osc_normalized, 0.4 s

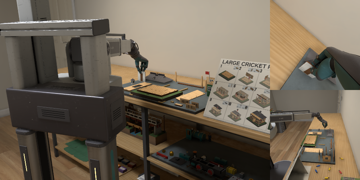R 850 106 84, 0 0 -100, 92 -40 0, 0, tips 15 41 122, 23 56 121, 6 56 123, -8 29 72, -17 31 63. Base. Camera -1090 -762 550, 87 41 -27, 42 -91 -5

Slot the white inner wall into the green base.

[-0.001, 0.001, 0.115, 0.000, 0.000, 0.000, 1.00, 0.000, -0.013, 0.006, 0.004, 0.006, 0.000, 0.002, 0.009, 0.006, 0.002, -0.010, -0.035, 0.002, 0.001, -0.018, 0.000, 0.000, 0.000]
